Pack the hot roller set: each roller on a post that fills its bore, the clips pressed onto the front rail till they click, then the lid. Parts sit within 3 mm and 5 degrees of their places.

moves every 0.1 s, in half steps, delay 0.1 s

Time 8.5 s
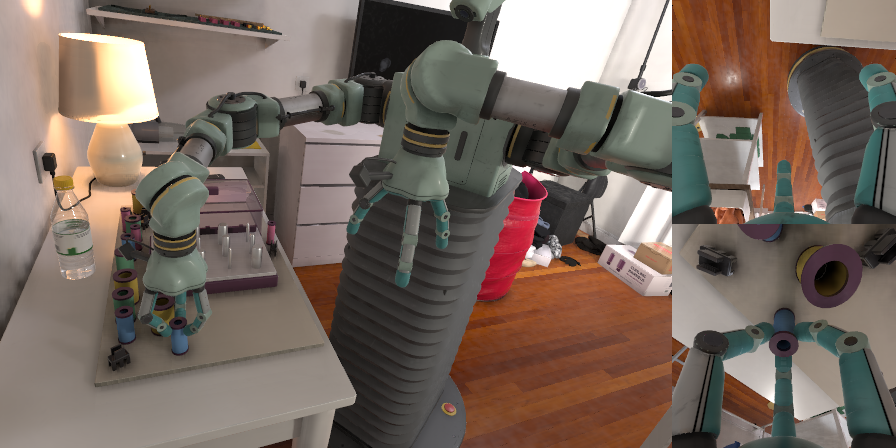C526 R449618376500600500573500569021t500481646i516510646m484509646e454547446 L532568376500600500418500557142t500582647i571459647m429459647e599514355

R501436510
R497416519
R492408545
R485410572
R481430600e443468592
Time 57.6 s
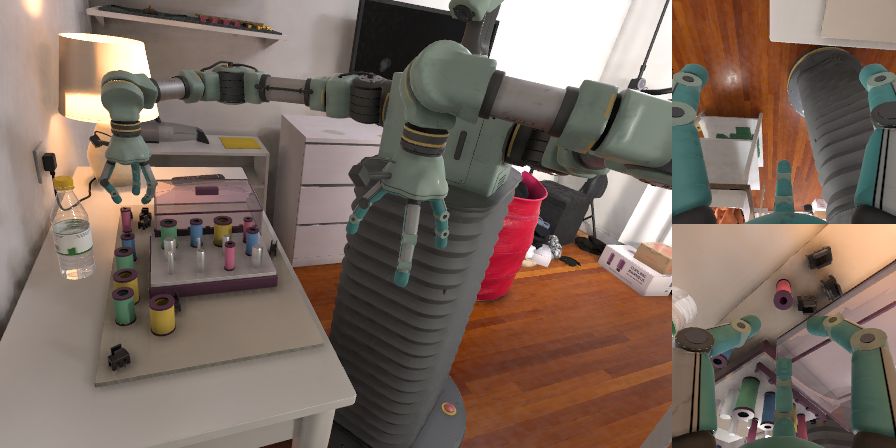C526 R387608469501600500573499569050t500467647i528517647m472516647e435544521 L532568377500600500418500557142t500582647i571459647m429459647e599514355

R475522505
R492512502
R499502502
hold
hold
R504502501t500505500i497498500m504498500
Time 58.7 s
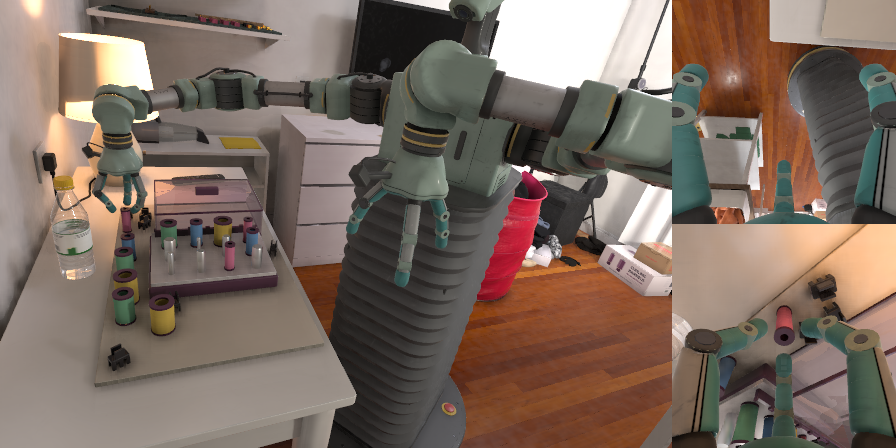C526 R384616470500600500573500569036t500474647i523513646m477513646e435547518 L532568377500600500418500557142t500582647i571459647m429459647e599514355

R503512499t500501500i499500500m501500500
hold
Ri503502502
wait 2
Rt500508500i493496500m506496500
Rt500512500i490494500m510494500
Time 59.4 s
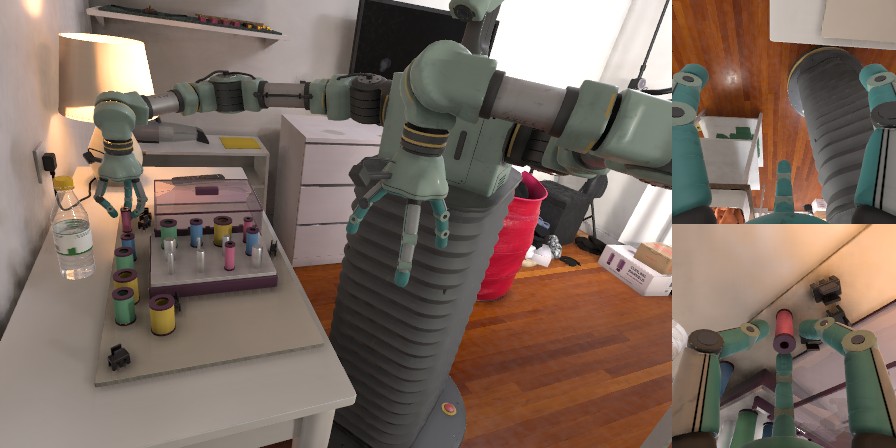C526 R384618470500600500573500569033t500476647i521512646m479512646e435548518 L532568377500600500418500557142t500582647i571459647m429459647e599514355

Rt500508500i493496500m507495500
Rt500504498i494497498m506497498
Rt500508495i489493493m510494494
Rt500514492i483490489m516491489
R504486501m516491490
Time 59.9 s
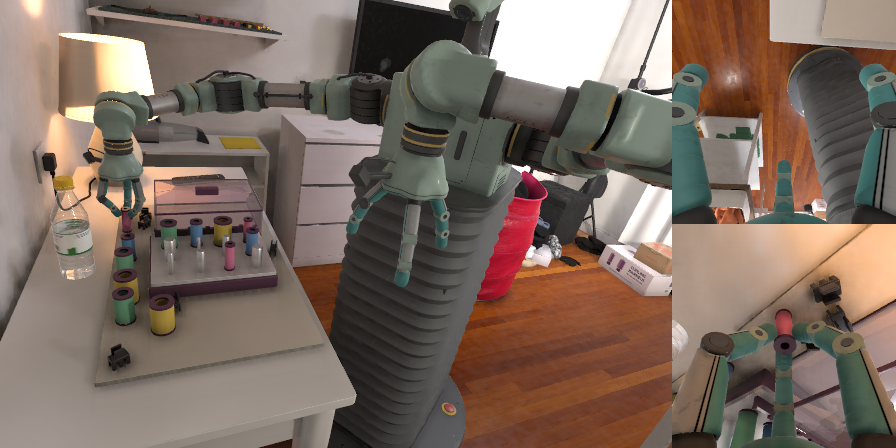C526 R384618470500600500573500569017t500484646i514509646m486508646e435548518 L532568377500600500418500557142t500582647i571459647m429459647e599514355

R504468501m515492491
R512442496500496500500
R525418488500492500500i484490491
R547408474500486500500
R571410459500480500500
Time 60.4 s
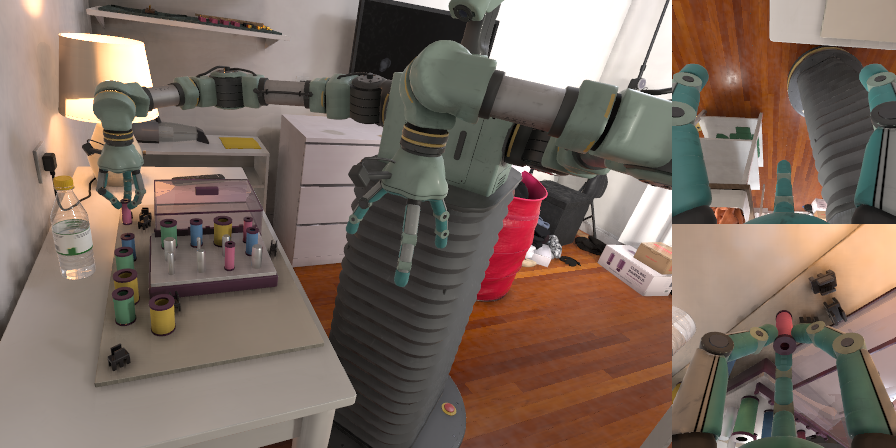C526 R386609469500600500571500571016t500485646i514509646m486508645e435543520 L532568377500600500418500557142t500582647i571459647m429459647e599514355

R594424445500474500500e498468503
R609438438501472498500i485489490m514492492
R615448433501472498500
R616454431501472498500
R617456429500472500500
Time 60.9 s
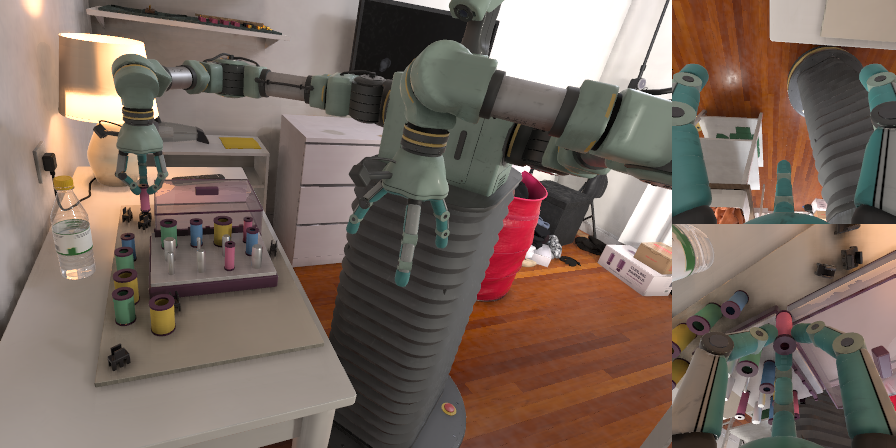C526 R406595456500600500556500583016t500485646i514508646m486508645e435538520 L532568377500600500418500557142t500582647i571459647m429459647e599514355

R617458429500472500500
R617462429500472500500
R615468433501474498500
R603486439501476498500
R584510450499478497500
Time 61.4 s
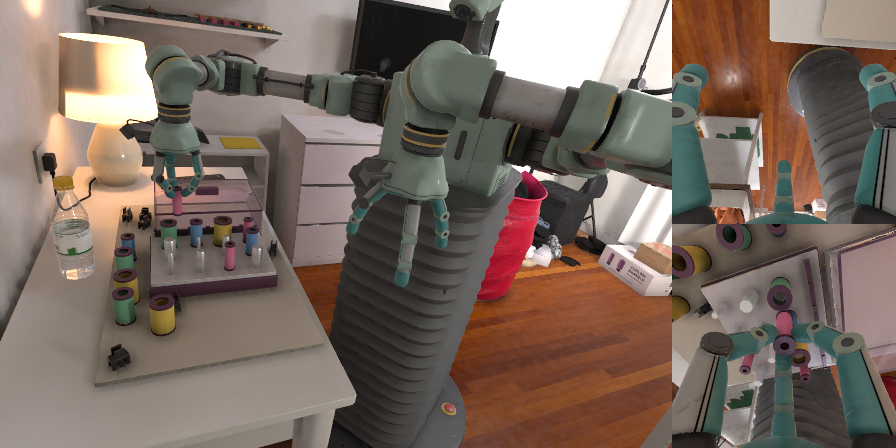C526 R430587441499600500538500592016t500484646i514508646m486508645e434536510 L532568377500600500418500557142t500582647i571459647m429459647e599514355

R558530467499482497500
R533538483498488499500
R516532494500492500500
hold
hold
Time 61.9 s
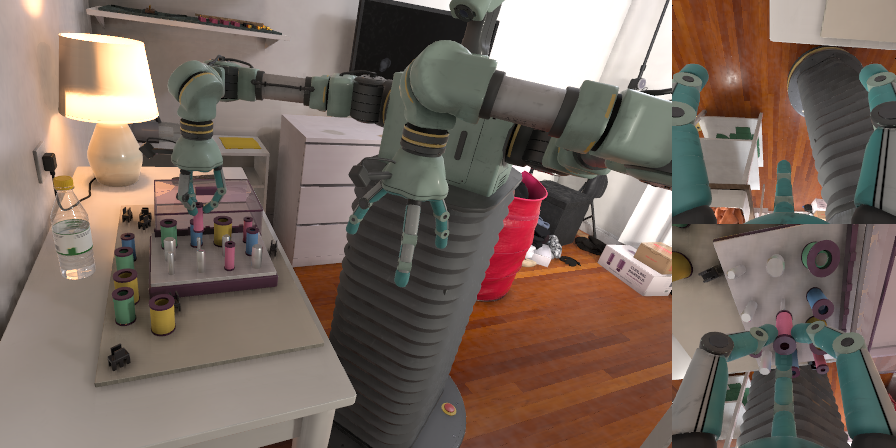C526 R439593436500600500528500596016t500484646i514508646m486508645e433539505 L532568377500600500418500557142t500582647i571459647m429459647e598514355

Ri485488490m514493492
hold
R502498501
hold
R503502499499500502500
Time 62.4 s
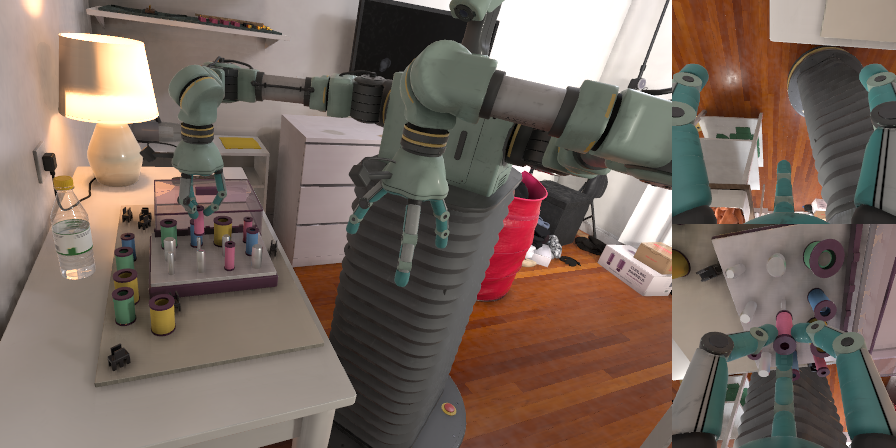C526 R439594436500600501528499596016t500484646i514508646m487508645e433540505 L532568377500600500418500557142t500582647i571459647m429459647e599514355

R504508498498500503500
R504514498
R503520499
R504532501
R504544501
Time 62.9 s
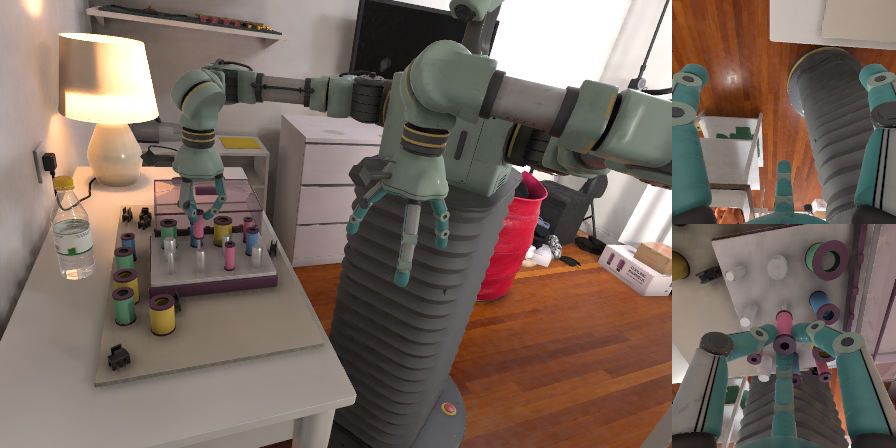C526 R439597435499600500528501596016t500484646i515508646m487508645e434542506 L532568377500600500418500557142t500582647i571459647m429459647e599514355

R504552501
R504552501
R503542502
R502530501499500502500
R502516501i485488490m513492493
